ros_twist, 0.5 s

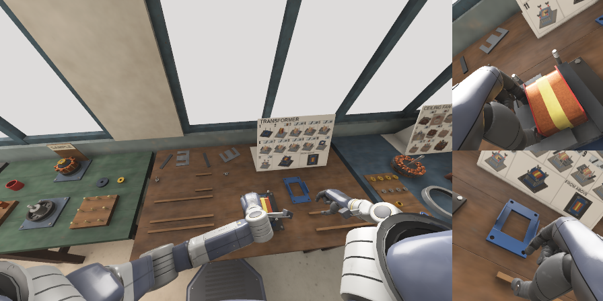R 309 -444 887, 1 18 -98, 100 -2 0, 24, tips 15 20 124, 15 74 125, 6 43 74, -10 41 66, -21 39 59. L 338 -162 866, 3 -14 -99, -100 -1 -3, 20, tips 16 -23 124, 14 -72 125, 7 -45 63, -10 -43 55, -22 -42 51. Base. Camera 109 -11 1543, 65 -7 -76, -10 -99 0

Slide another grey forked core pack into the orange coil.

right_twist: {linear: {x: 0.000, y: 0.000, z: 0.000}, angular: {x: 0.00, y: 0.00, z: 0.00}}
right_gripper: {position: 0.024}
right_thumb: {thumb_x: 0.000, thumb_y: 0.000, thumb_z: 0.000}
right_index: {index_x: 0.000, index_y: 0.000, index_z: 0.000}
right_middle: {middle_x: 0.000, middle_y: 0.000, middle_z: 0.000}
right_ring: {ring_x: 0.000, ring_y: 0.000, ring_z: 0.000}
right_little: {little_x: 0.000, little_y: 0.000, little_z: 0.000}
left_twist: {linear: {x: 0.000, y: 0.000, z: 0.000}, angular: {x: 0.00, y: 0.00, z: 0.00}}
left_gripper: {position: 0.025}
left_thumb: {thumb_x: 0.000, thumb_y: 0.011, thumb_z: 0.001}
left_index: {index_x: -0.001, index_y: -0.008, index_z: 0.001}
left_middle: {middle_x: 0.000, middle_y: 0.003, middle_z: 0.012}
left_ring: {ring_x: 0.001, ring_y: 0.003, ring_z: 0.008}
left_little: {little_x: -0.001, little_y: 0.001, little_z: 0.004}
cmd_vel: {linear: {x: 0.000, y: 0.000}, angular: {z: 0.000}}
